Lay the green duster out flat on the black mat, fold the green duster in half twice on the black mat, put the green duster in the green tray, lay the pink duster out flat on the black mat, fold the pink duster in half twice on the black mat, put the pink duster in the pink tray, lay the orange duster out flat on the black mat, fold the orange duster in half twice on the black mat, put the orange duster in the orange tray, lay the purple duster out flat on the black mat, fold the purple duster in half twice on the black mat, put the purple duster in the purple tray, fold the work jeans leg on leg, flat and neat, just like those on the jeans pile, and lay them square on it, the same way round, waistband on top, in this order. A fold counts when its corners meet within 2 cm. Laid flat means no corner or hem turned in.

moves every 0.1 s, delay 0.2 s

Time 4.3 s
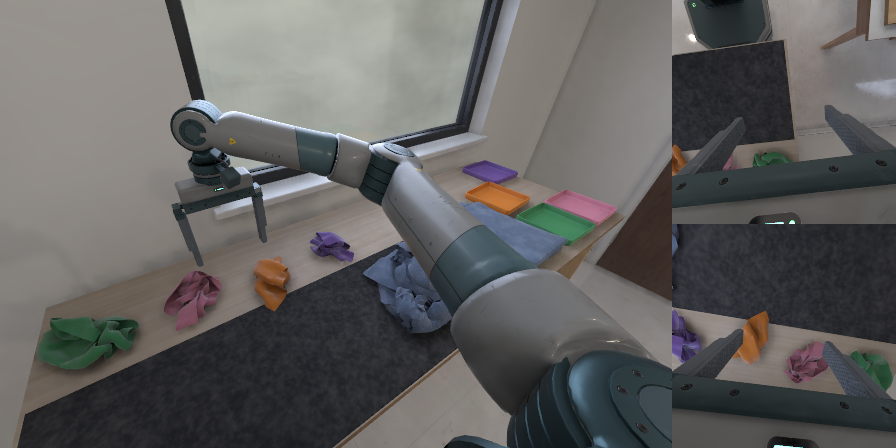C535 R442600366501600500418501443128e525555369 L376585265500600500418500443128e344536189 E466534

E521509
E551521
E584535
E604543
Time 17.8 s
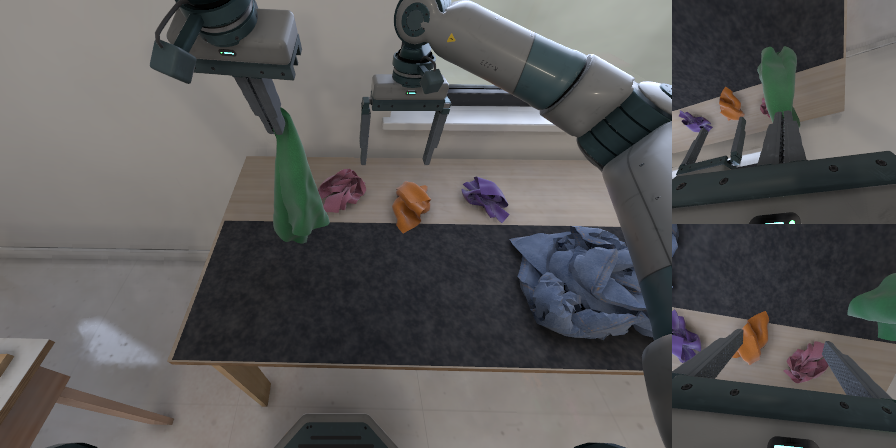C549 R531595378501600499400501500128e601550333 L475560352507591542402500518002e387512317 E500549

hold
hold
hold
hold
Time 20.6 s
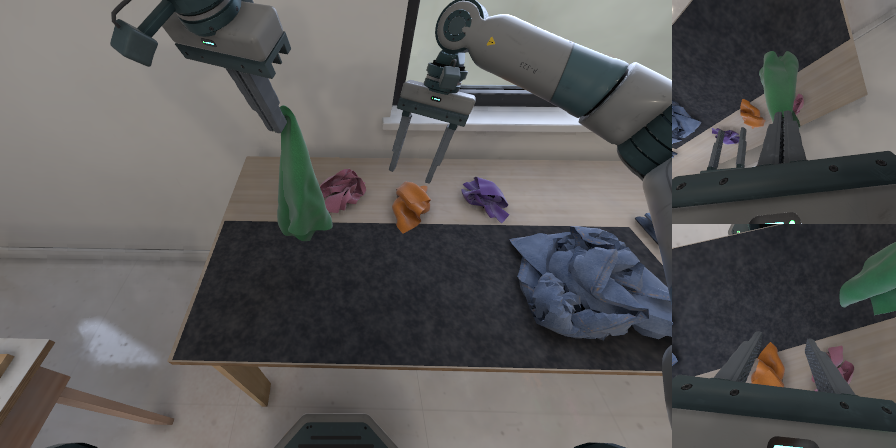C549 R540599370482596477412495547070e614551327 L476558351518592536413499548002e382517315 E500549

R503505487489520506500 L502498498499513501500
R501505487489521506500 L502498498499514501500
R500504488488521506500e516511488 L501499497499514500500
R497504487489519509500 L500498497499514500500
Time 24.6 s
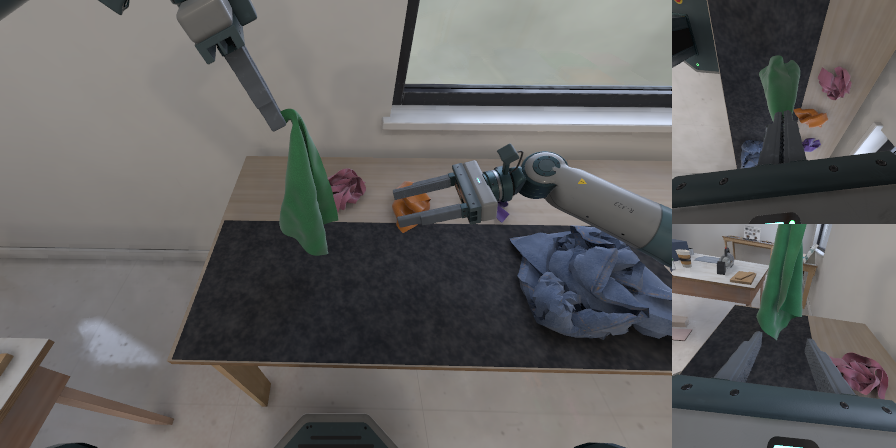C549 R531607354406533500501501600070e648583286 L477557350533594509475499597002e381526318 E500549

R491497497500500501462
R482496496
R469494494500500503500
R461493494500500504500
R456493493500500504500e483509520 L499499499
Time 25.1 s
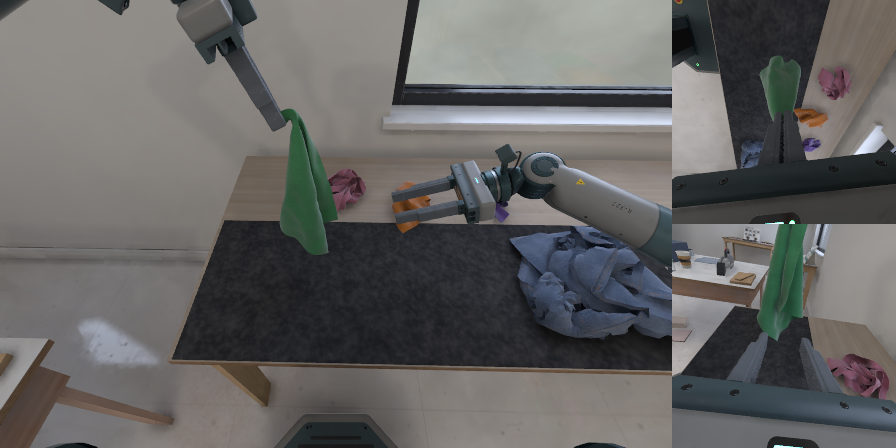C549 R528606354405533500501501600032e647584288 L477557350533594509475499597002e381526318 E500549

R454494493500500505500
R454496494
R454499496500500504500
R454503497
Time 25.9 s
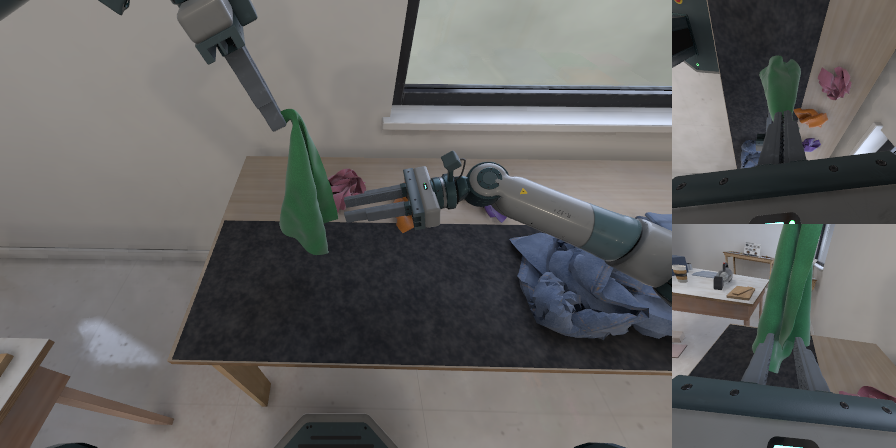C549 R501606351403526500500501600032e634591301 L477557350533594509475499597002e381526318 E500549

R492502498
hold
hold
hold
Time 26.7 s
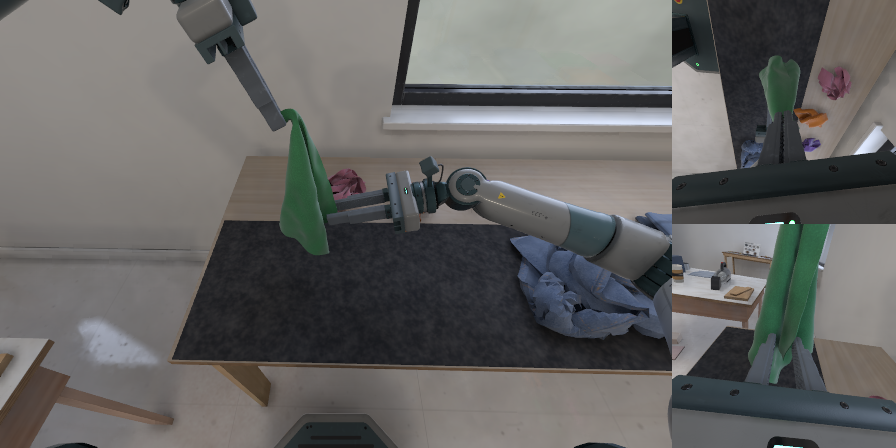C549 R495607351403525500500501600002e632591303 L477557350533594509475499597002e381526318 E500549

hold
hold
hold
hold
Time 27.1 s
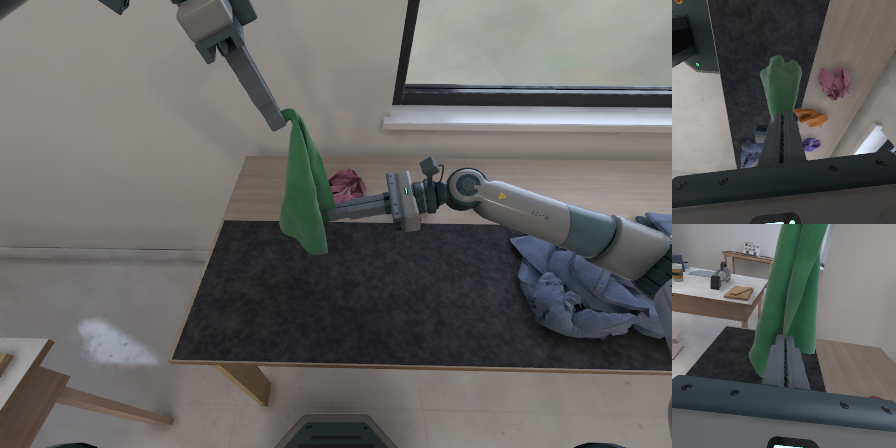C549 R495607351403525500500500600002e632591303 L477557350533594509475499597002e381526318 E500549

hold
hold
hold
hold
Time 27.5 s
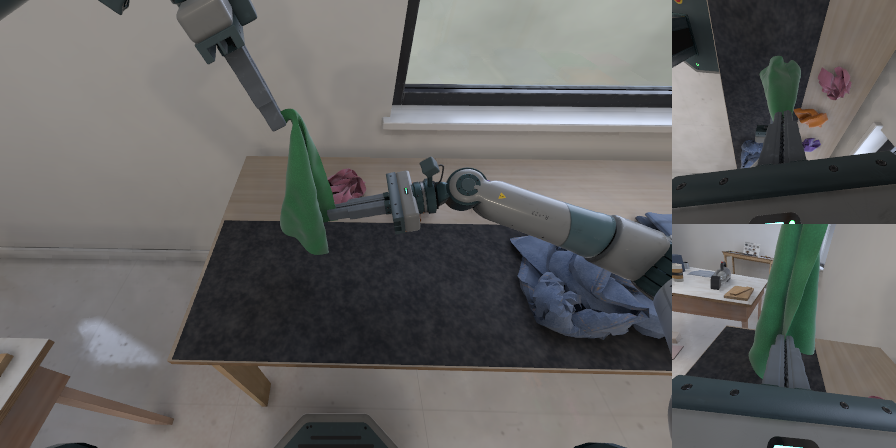C549 R495607351403525500500500600002e632591303 L477557350533594509475500597002e381526318 E500549

R500500499
hold
hold
R500499499
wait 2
R504493497500500496500 L499501497500502500500
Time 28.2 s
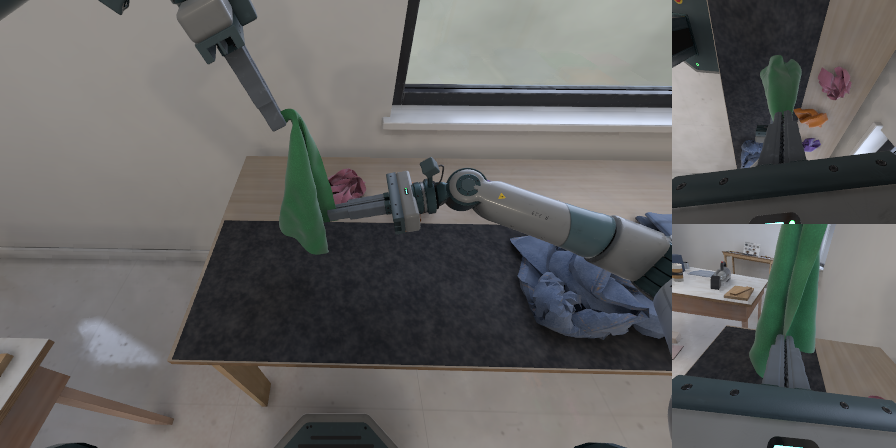C549 R495608351403525500500500600002e632591303 L477557350533594509475500597002e381526318 E500549

R509487495499500491500 L499502494500503500500
R516480492499500485500 L498505492500504500500
R522475489500500480500 L497506490500505500500
R526472488500500477500 L497508489500506500500
R528470488500500476500 L497508488500506500500
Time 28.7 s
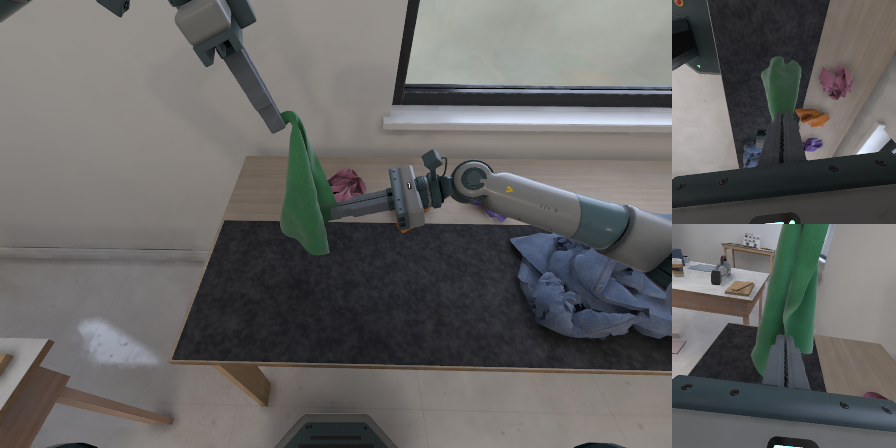C549 R499604350406535500501501600002e636579305 L476558348533594508477500597002e380527318 E500549

R528469488499500475500 L497508488500506500500
R529469488499500475500 L497507489500506500500
R529469487500500475500 L496508489500506500500
R529468486500500476500 L496508489499506500500
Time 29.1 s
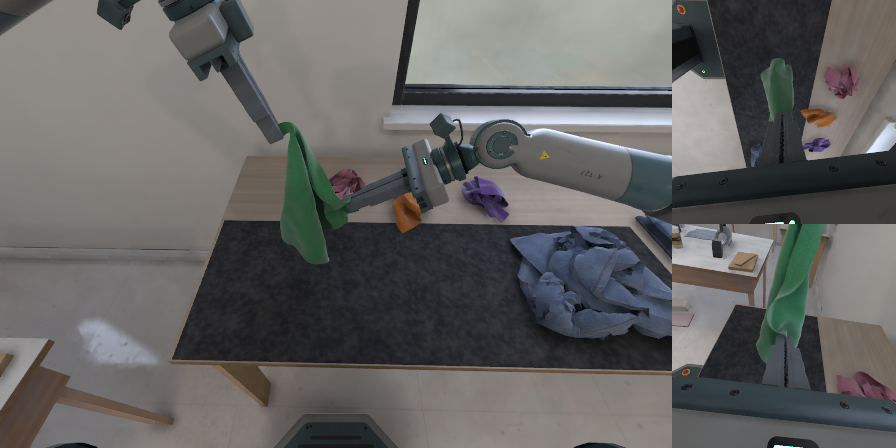C549 R507595346418557500501501600002e638559307 L476561345534594506484499599002e378529317 E500549

R529468486500500476500e491446506 L497509488499506500500
R529467487499500476500 L498509487500507500500
R529467487499500475500 L498509487500506500500
R530468487499500475500 L497508488500506500500
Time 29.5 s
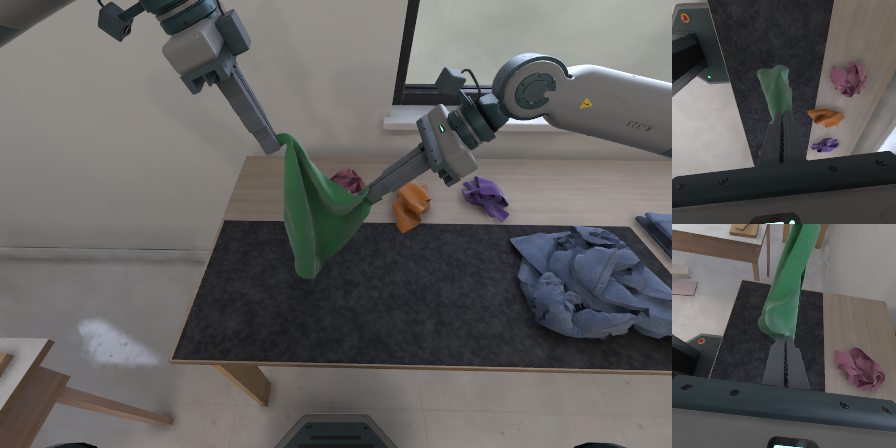C549 R516585342435576501501500600002e637542308 L475564342534594503490500600002e377531317 E500549

R529468487499499475500 L496508488500506500500
R528470487499499476500 L496508489500506500500
R523474489499499480500 L497506490500505500500
R517480491500500485500 L499505492500504500500
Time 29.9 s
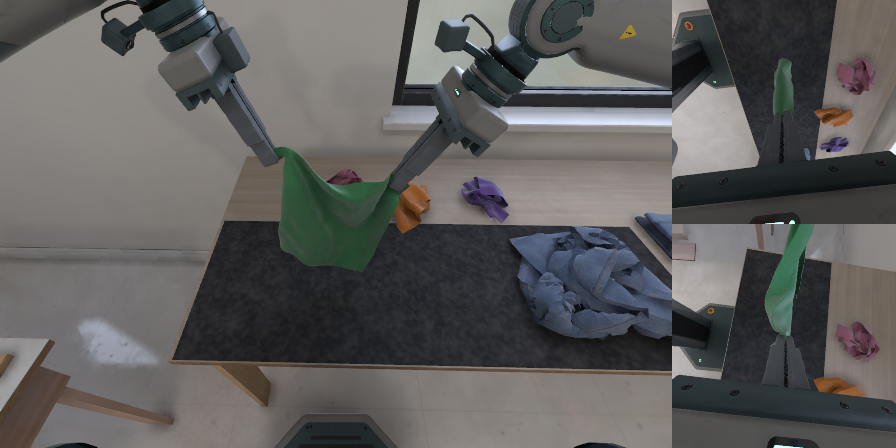C549 R526576339458591500502500600002e632528310 L474567339534594501497500600002e375534316 E500549

R510488494500500490500
hold
hold
hold
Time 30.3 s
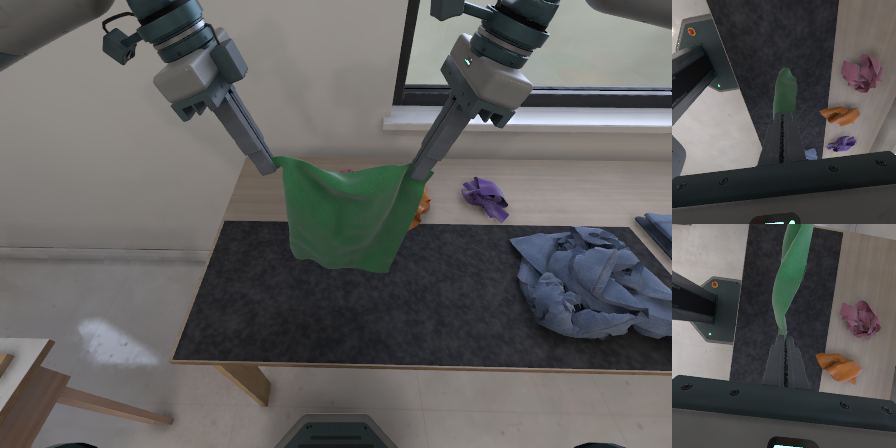C549 R532570337473596500502500600002e629521310 L474568337534594500501500600002e375535316 E500549

hold
hold
hold
L500499498
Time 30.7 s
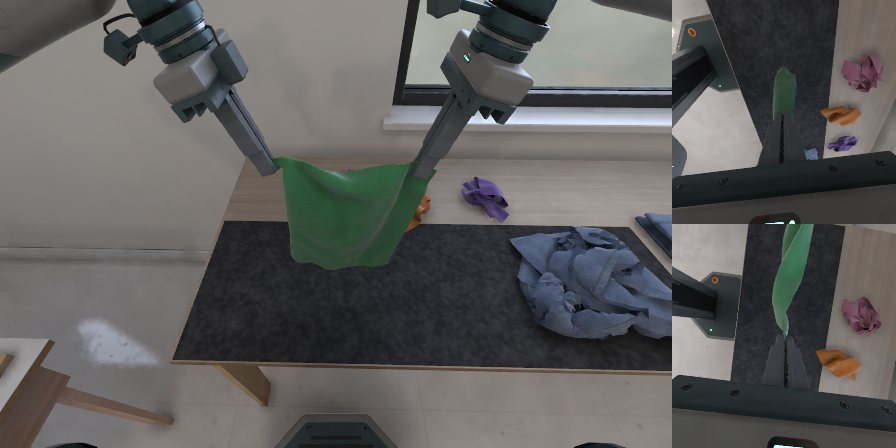C549 R532570337474597500502500600002e629520311 L474569337534594500501500600002e375535316 E500549

hold
hold
hold
hold
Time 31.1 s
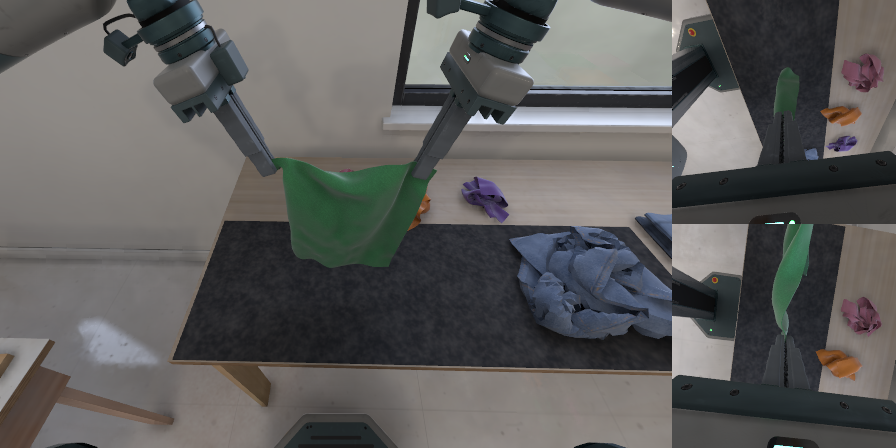C549 R532570337474597500501500600002e629520311 L474569337534594500501500600002e375535316 E500549

hold
hold
hold
hold
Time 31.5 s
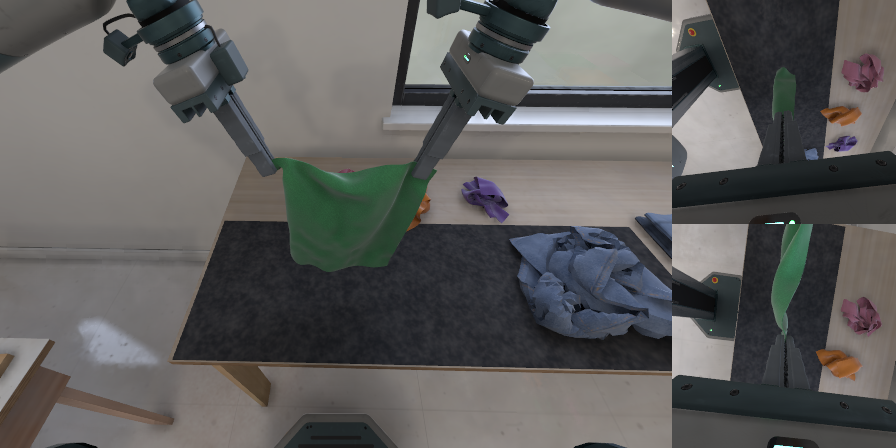C549 R532570337474597500501500600002e629520311 L474569336534594500501500600002e375535316 E500549

hold
hold
hold
hold
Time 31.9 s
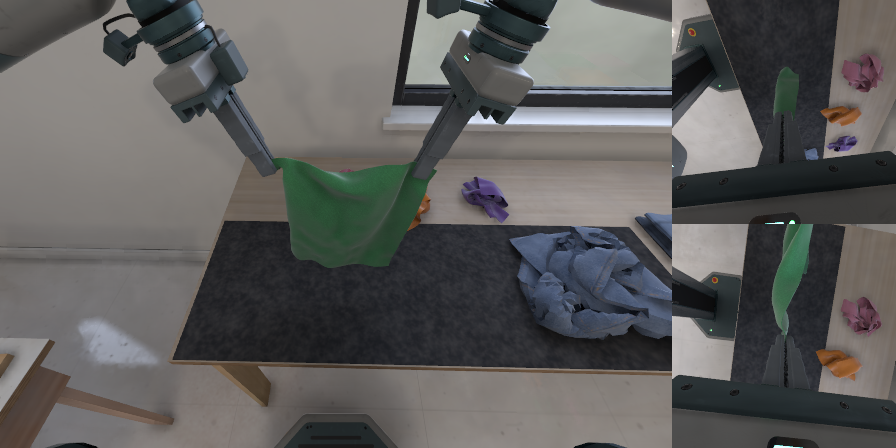C549 R532570337474597500501500600002e629520311 L474569336534594500501500600002e375535316 E500549

hold
hold
hold
hold
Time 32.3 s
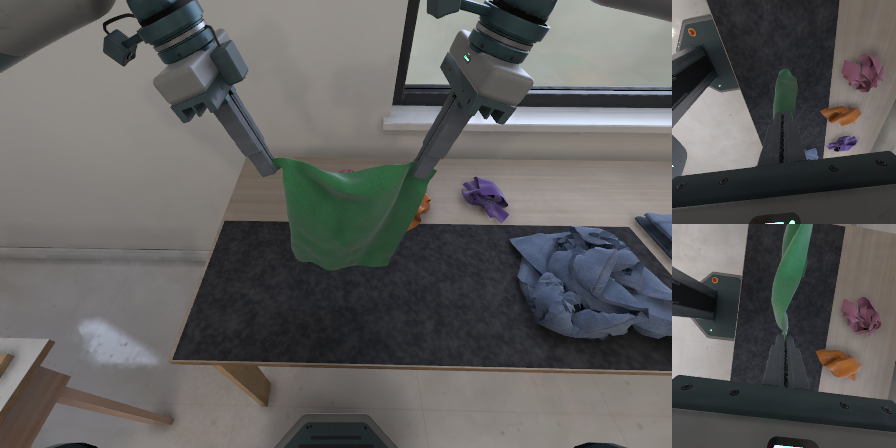C549 R532570337474597500501500600002e629520311 L474569336534594500501500600002e375535316 E500549

hold
hold
hold
hold
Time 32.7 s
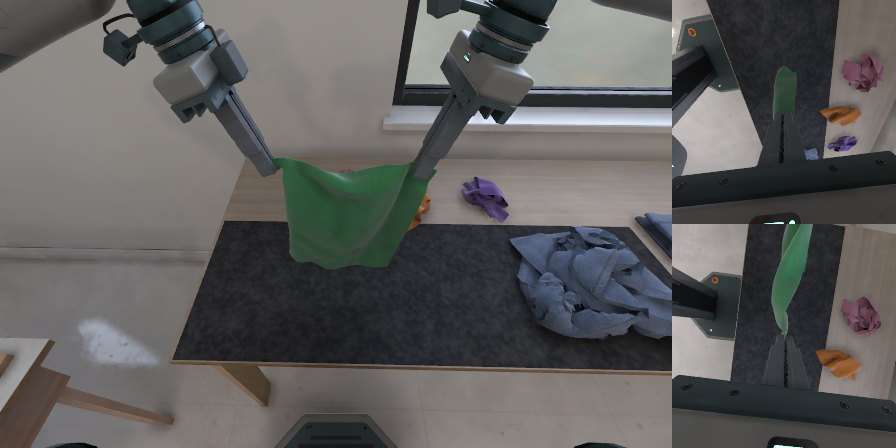C549 R532570337474597500501500600002e629520311 L474569336534594500501500600002e375535316 E500549

hold
hold
hold
hold
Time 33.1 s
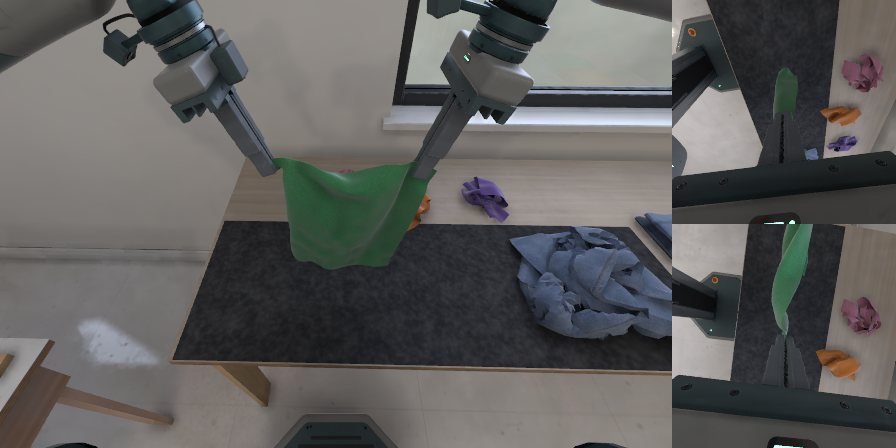C549 R532570337474597500501500600002e629520311 L474569336534594500501500600002e375535316 E500549

B497501500
B487505498
B473510496
L499497494 B461515494
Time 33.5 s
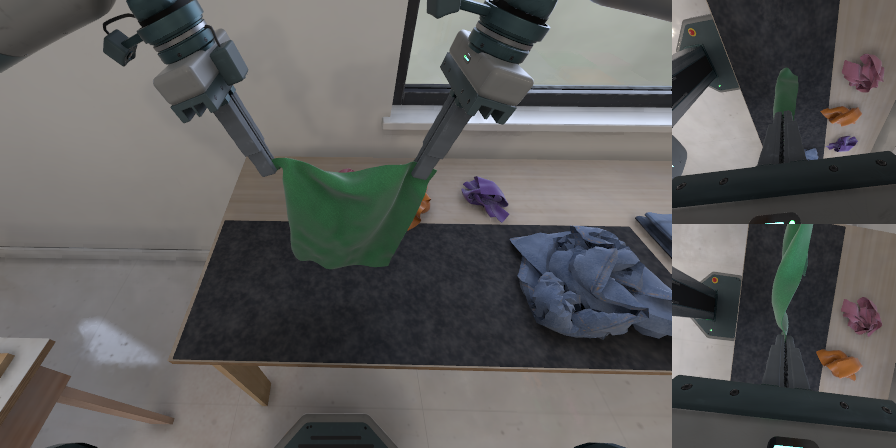C549 R532570336474596500501501600002e628520309 L473569336534594499501500600002e374535314 E500549

B458516494
B464514494
B478509496
hold
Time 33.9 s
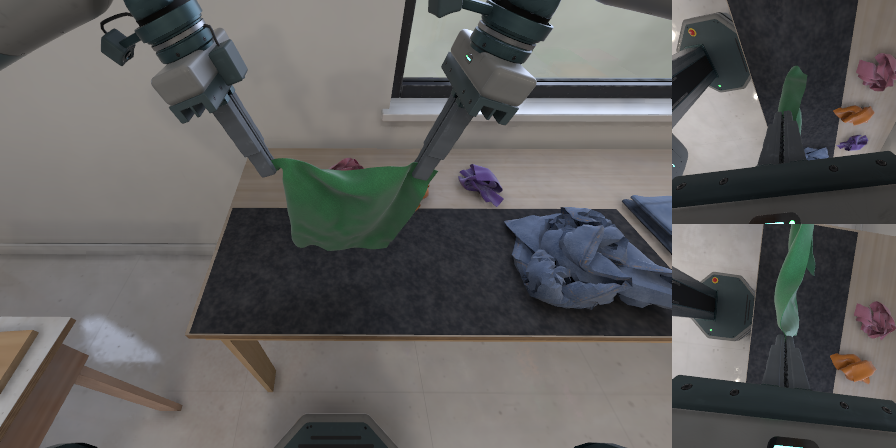C549 R532569337474597501501499600002e629520313 L474568337534594501501499600002e375535318 E500549

hold
hold
hold
hold
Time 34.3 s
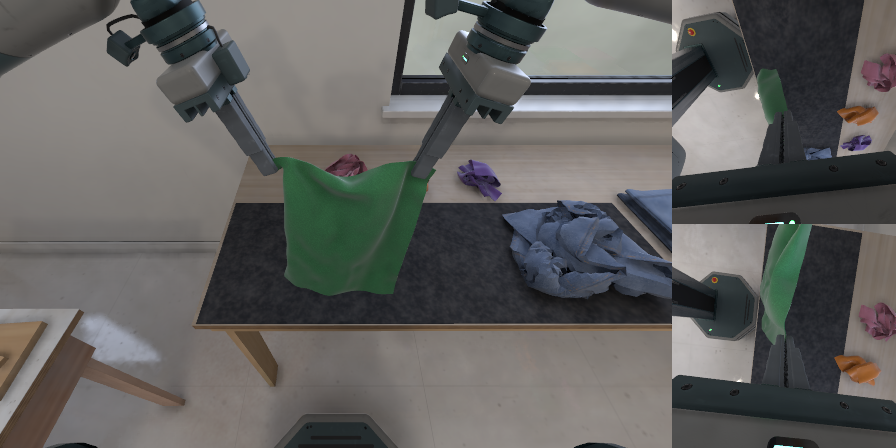C549 R532570337474597499501501600002e628520310 L474569337534594499501501600002e375535315 E500549

hold
hold
hold
hold
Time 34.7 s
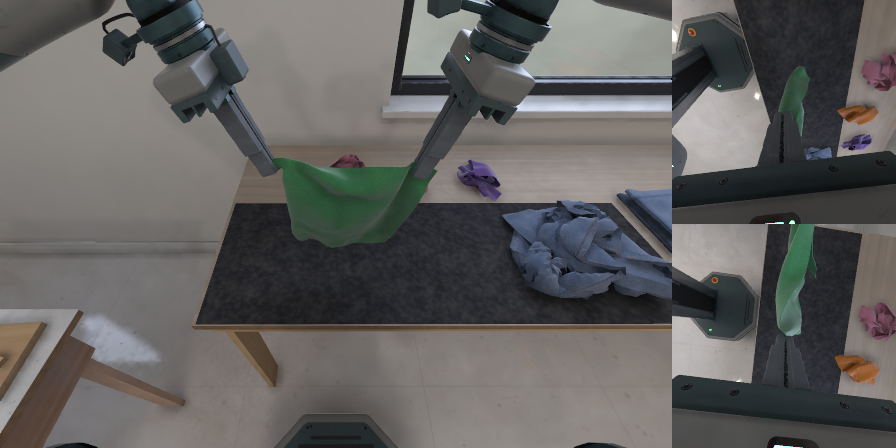C549 R532569337474597500501500600002e629520311 L474568337534594500501500600002e375535316 E500549

hold
R500498497
hold
hold
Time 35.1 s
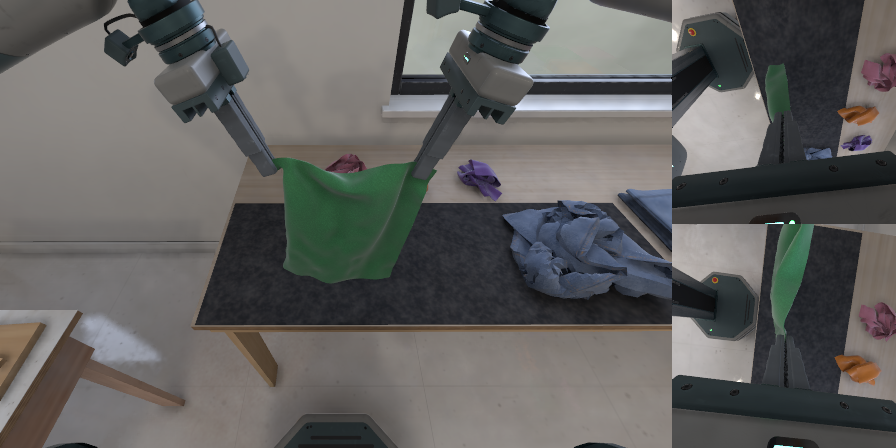C549 R532570337474597500501500600002e629520310 L474569336534594500501500600002e375535316 E500549

hold
R499502509 L499501508
R498504519 L498502517
R497506532 L497504530
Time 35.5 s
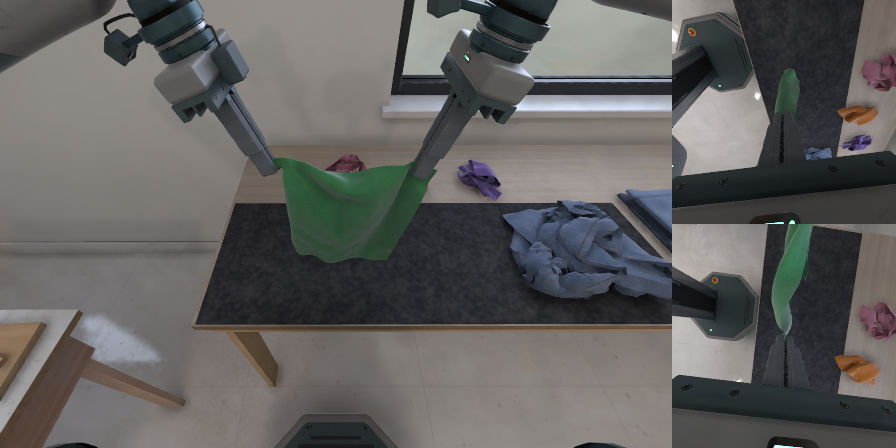C549 R532570337474597500501500600002e628520311 L474569337534594500501500600002e375535316 E500549

R496507541 L496506540
R495508546 L495508545
R496508548501499500500 L494509547501499500500
R497508548e480507517 L494509547
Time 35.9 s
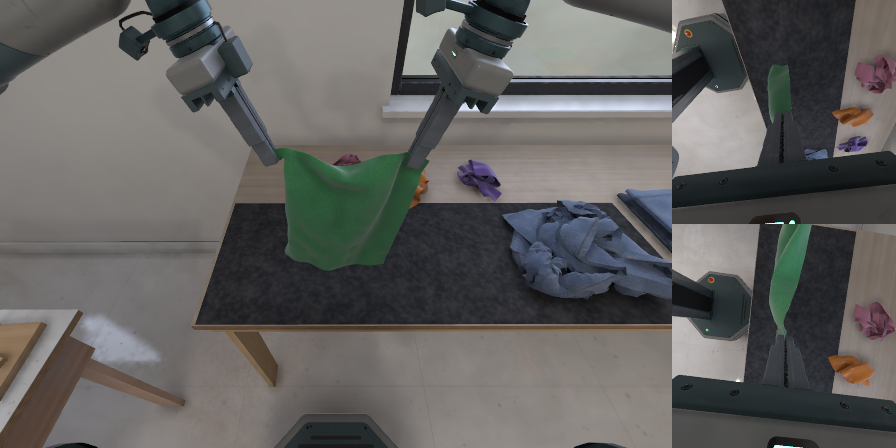C549 R530572349474597499501501600002e624523315 L473570348534594499501501600002e377538318 E500549

R498507548 L494509548e513506510
R498507549 L494509549
R497507550501500500500 L495510550
R496508550 L495511550501499500500
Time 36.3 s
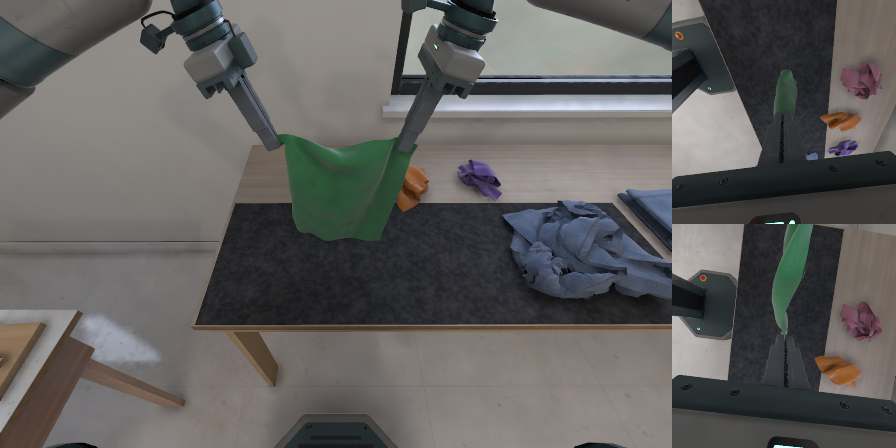C549 R529575364474597499500501600002e618525320 L471574363534594499500500600002e381540321 E500549

R496509550 L495511548
R496509550 L494510547
R496509549501499500500 L493510546
R496509550 L494510547e527501514
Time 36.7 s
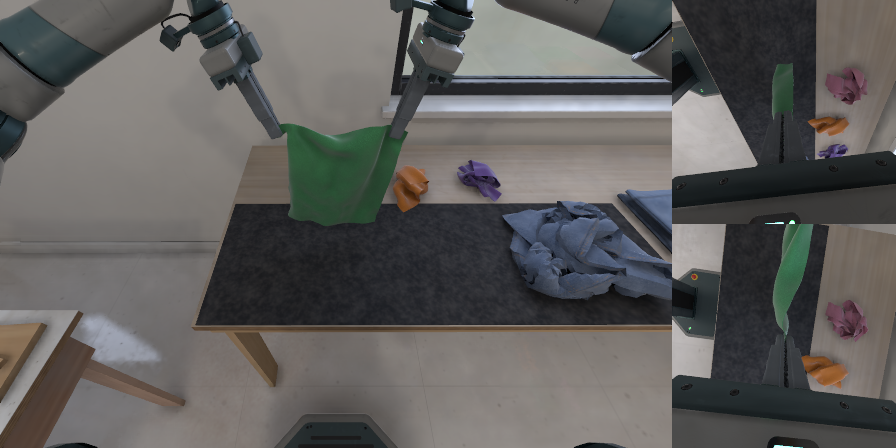C549 R528578380474596499500501600002e610528326 L469578379534594500500501600002e387542325 E500549

R496508549 L495511547501499500500
R496507542 L497508540
R496505531 L498506530
R498503518 L499502517
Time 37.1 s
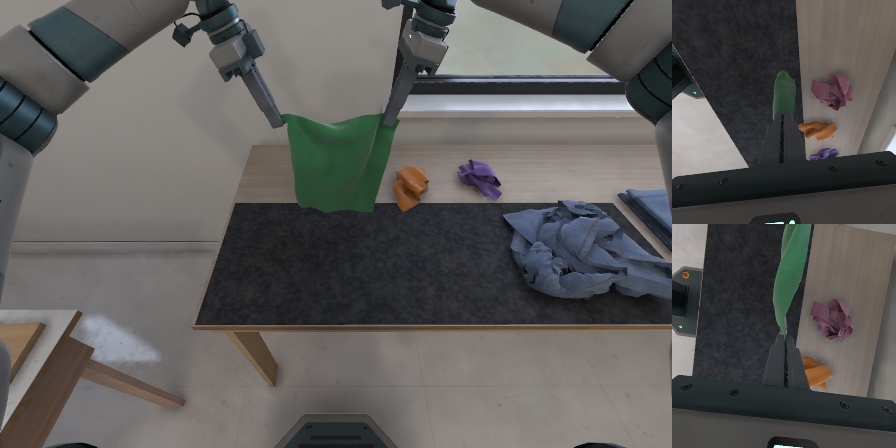C549 R527580396473596498499501600002e599530331 L467580394535594499499501600002e395542329 E500549

R499500507 L499500508
hold
hold
hold
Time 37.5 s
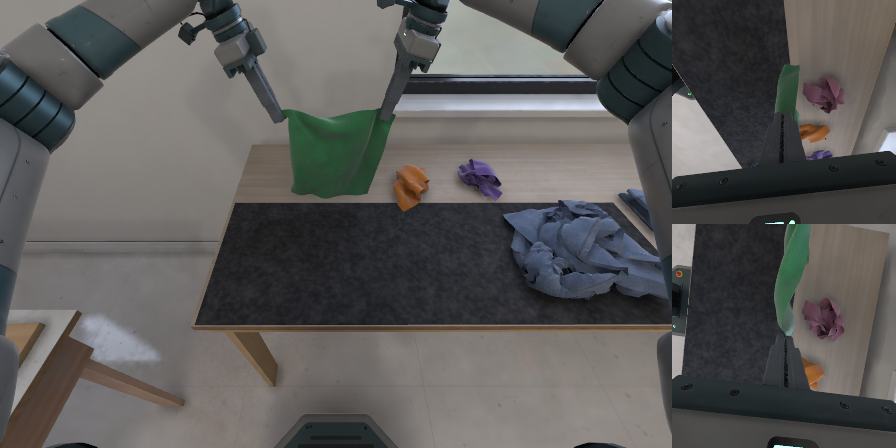C549 R526581401474596499499500600002e595530333 L467581398534594500499500600002e398542330 E500549

hold
hold
R500508497 L500507497
R500518495e502508501 L500517495
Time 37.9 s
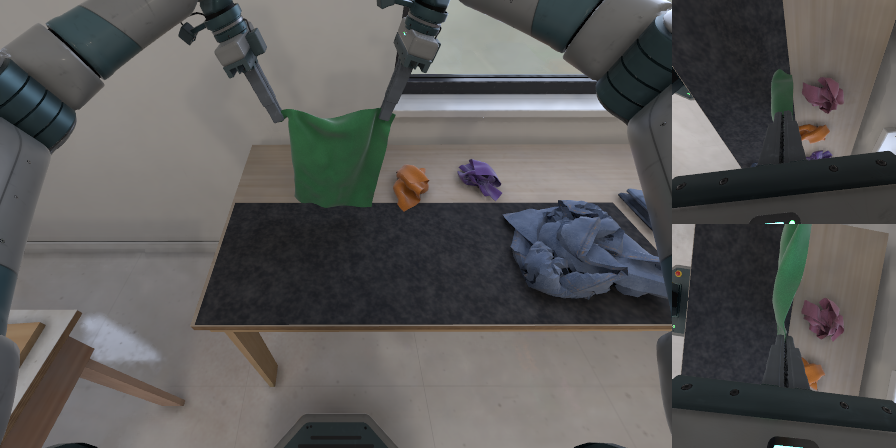C549 R526581401474596499499500600002e595530333 L466581399534594501499500600002e398542330 E500549

R501530492 L499528491
R502537489501500500500 L499535487501500500500
R502538482503500501500 L498536481503500500500
R501536475505500501500 L499534475505500500500e472521487
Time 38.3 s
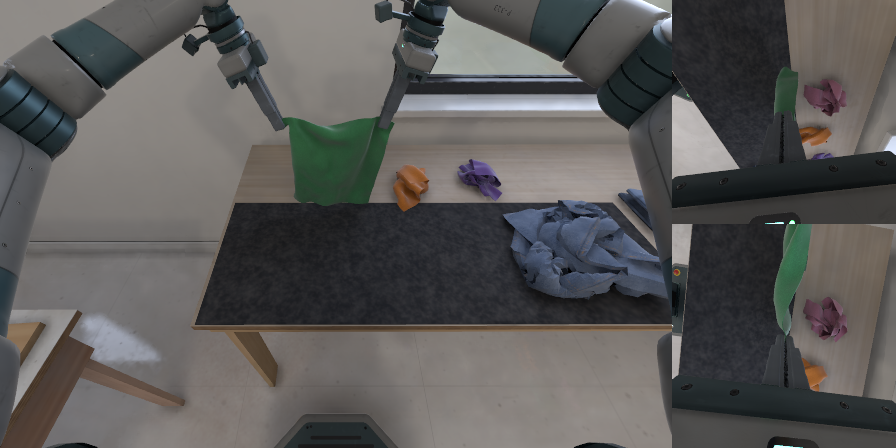C549 R526589399474597500499500600002e598534332 L466588397534594501499499600002e395546329 E500549

R500531468506500501500 L499528469506500500500
R500527463506500500500 L500524463506501499500
R501523460505500500500 L500523461505501499500
R501522459505500500500 L500524460505501499500
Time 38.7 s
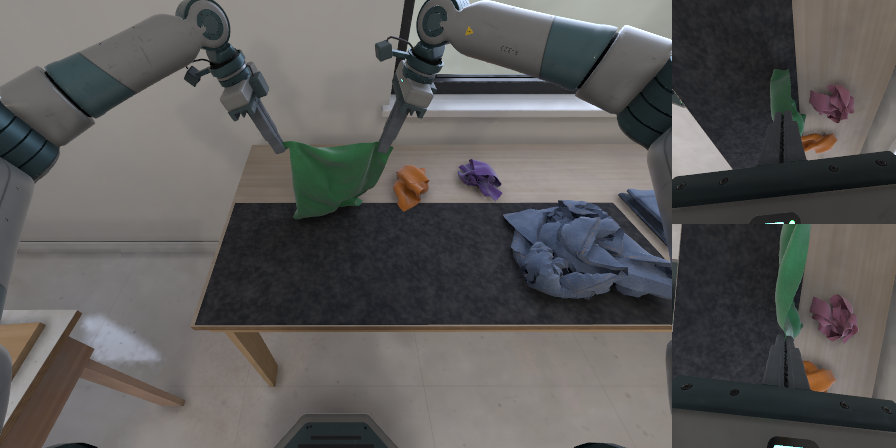C549 R526600391474596506499494600002e608539329 L466599389534594507498493600002e385552324 E500549

R502523459505500500500 L500524461505500500500
R501525460505499501500 L500525462505500500500
R501526462505499501500 L501526463505500500500
R500527463504500501500 L502528465504501500500
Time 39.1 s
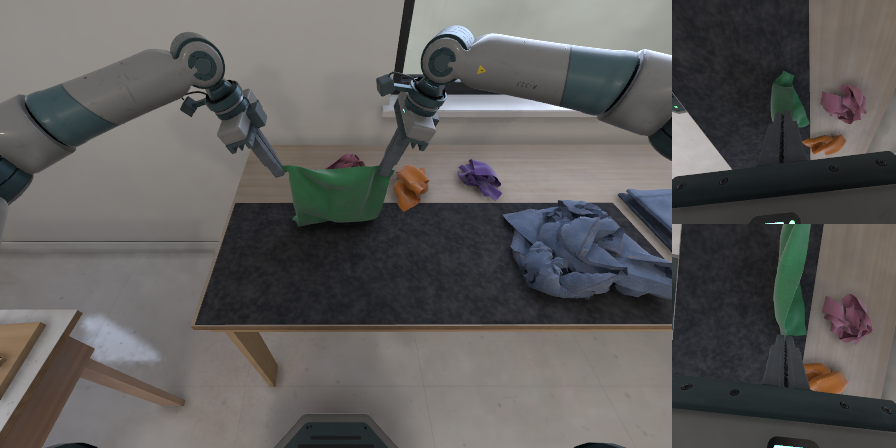C549 R527607379474596512499488599002e617542324 L466607377534593513499487599002e376558318 E500549

R498529465504500500500 L503529465504501500500
R496531466504500500500e510513494 L502531465504501500500
R496531467504500500500 L501533465504500500500e486517485
R497531466504500500500 L500534465504500499500
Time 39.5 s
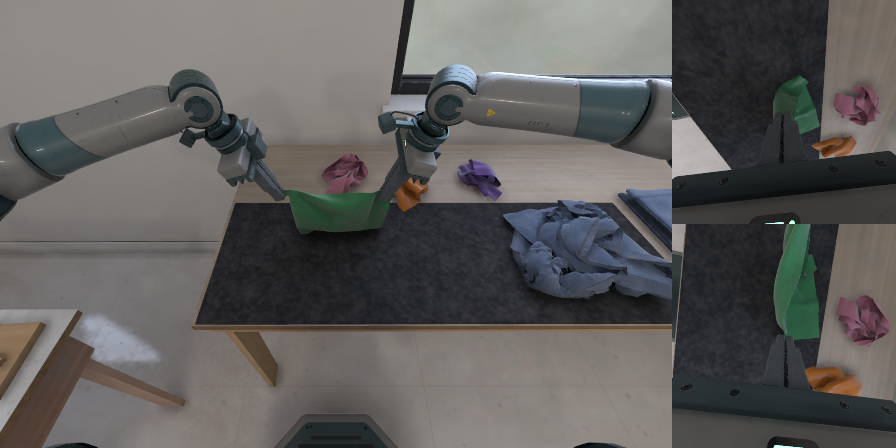C549 R527616368473595516499483599002e622546321 L467616366534593517499482598002e371563313 E500549

R499531465504500500500 L500533466504500499500
R500531465504499500500 L500533466504501500500
R500531466504499500500 L501533466504501500500
R500530467504500501500 L500533466504500500500
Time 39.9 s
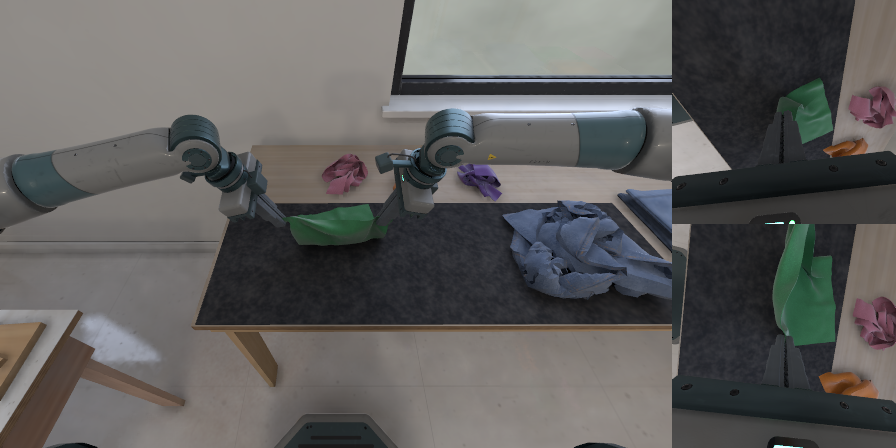C549 R526627358474594520499479598002e625551320 L467627356534591521499478598002e366569308 E500549

R501531467504500501500 L500532466504500500500
R501531467504500500500 L501531466504500500500
R500531467503500500500 L501530466
R500532466503500500500 L501529467503500500500
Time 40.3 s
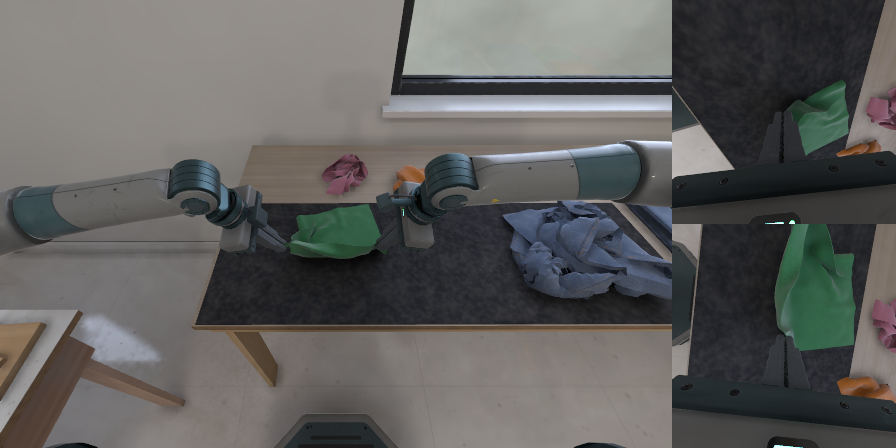C549 R526637348473593524499474597002e627559318 L467638346534591525499474596002e364576303 E500549

R500532465503500500500e501529495 L500528467503500500500
R500531466503500500500 L501528467503500500500
R500526471503500500500 L501524472
R500520478 L502518479502500500500e499513492
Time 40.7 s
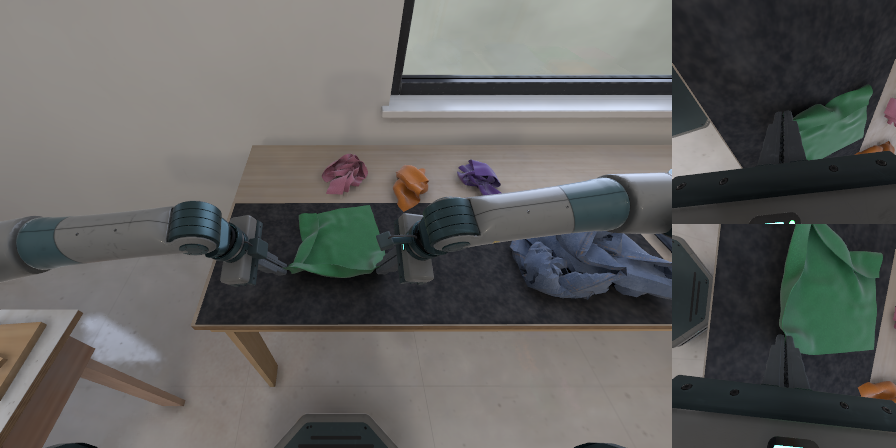C549 R527647337473592527499471596002e627568316 L467647336534590528499471596002e362583298 E500549

R500513487 L501511487
hold
hold
R500500498
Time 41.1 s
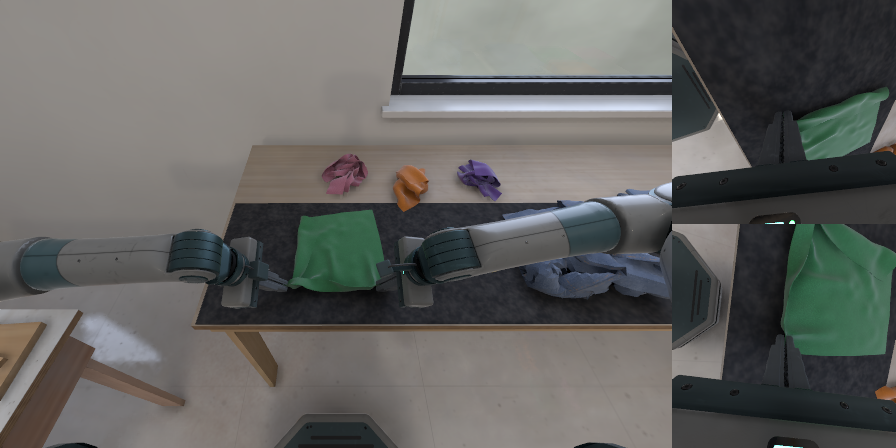C549 R527653332473592529499470595002e627574315 L468652331534589529499469595002e362587296 E500549

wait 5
L500499500
R501500499
hold
hold
hold
L496501495
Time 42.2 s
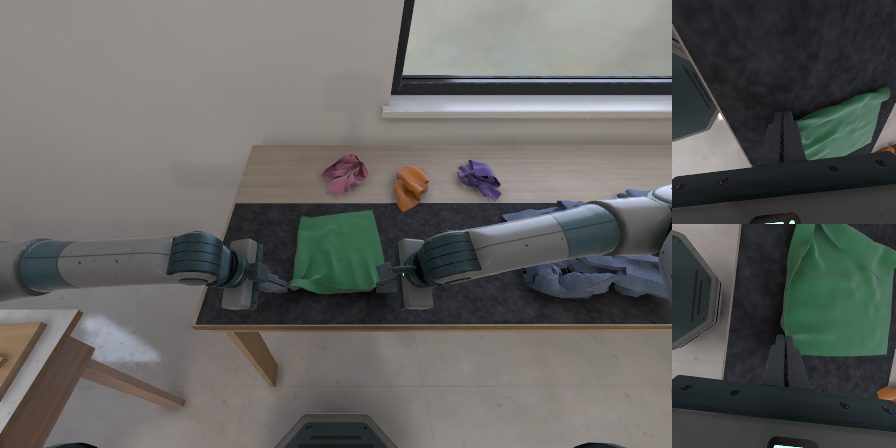C549 R527653332473592529499470595002e627574315 L467652331534589529499469595002e362587296 E500549

L492503490
L488505485
L486505484
L490503488
L494501493
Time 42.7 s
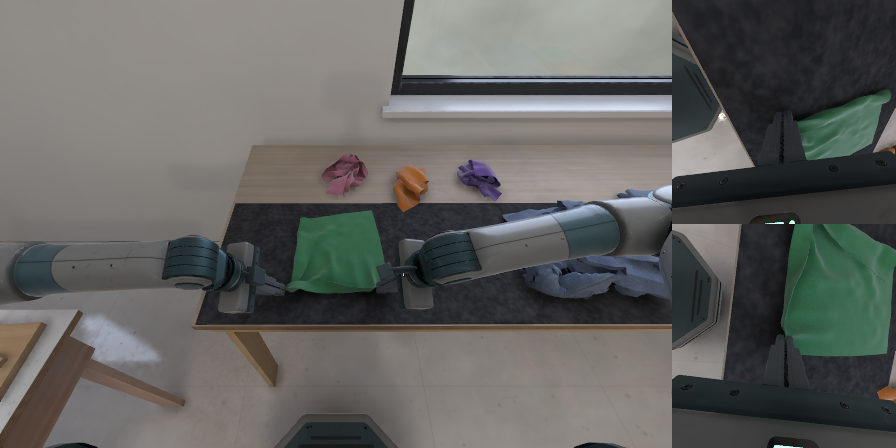C549 R527653332473592529499470595002e627574315 L465653328534589529499469595002e359587292 E500549

hold
hold
hold
L500499499500500500534
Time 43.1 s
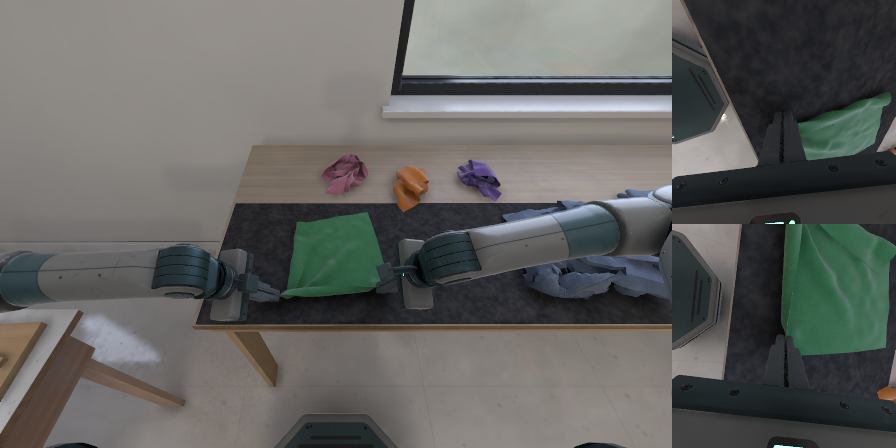C549 R527653332473592529499470595002e627574315 L463654326534589529499469595002e358587291 E500549

hold
hold
hold
hold
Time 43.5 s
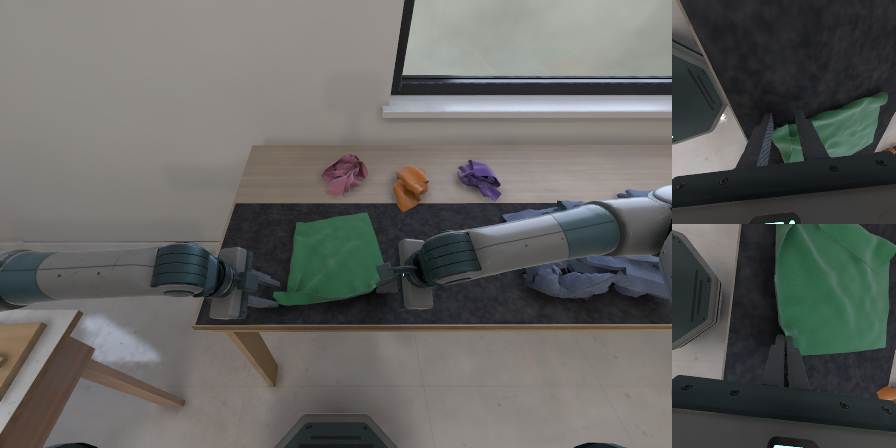C549 R527653332473592529499470595002e627574315 L463653326534589530499469595035e357587291 E500549

hold
L493491494
L487479492
L482465494499498500500
L483462497499497500500
